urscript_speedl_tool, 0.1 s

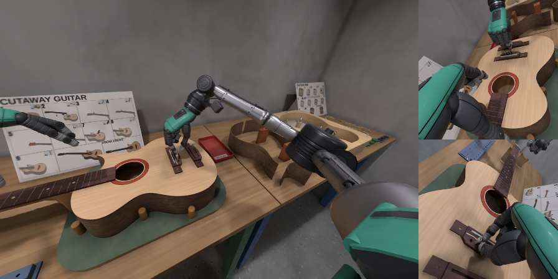R -87 288 386, 0 100 0, -89 0 -45, 0, tips 15 37 124, 16 57 125, 7 43 75, -10 41 66, -21 39 60. L -327 203 214, 27 96 7, -50 20 -84, 96, tips 15 12 123, 21 -106 124, 4 -106 125, -13 -107 122, -28 -104 102. Base. Camera 1304, 3 54 84, 100 -6 0

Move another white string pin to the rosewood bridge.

speedl(in_tool([0.000, 0.000, 0.000, 0.00, 0.00, 0.00]), a=5) # right
rq_move(234) # right
set_thumb([0.000, 0.000, 0.000]) # right
set_index([0.000, 0.000, 0.000]) # right
set_middle([0.000, 0.000, 0.000]) # right
set_ring([0.000, 0.000, 0.000]) # right
set_little([0.000, 0.000, 0.000]) # right
speedl(in_tool([0.000, 0.000, 0.000, 0.00, 0.00, 0.00]), a=5) # left
rq_move(0) # left
set_thumb([0.000, 0.000, 0.000]) # left
set_index([0.000, 0.000, 0.000]) # left
set_middle([0.000, 0.000, 0.000]) # left
set_ring([0.000, 0.000, 0.000]) # left
set_little([0.000, 0.000, 0.000]) # left
set_base([0.000, 0.000, 0.00])
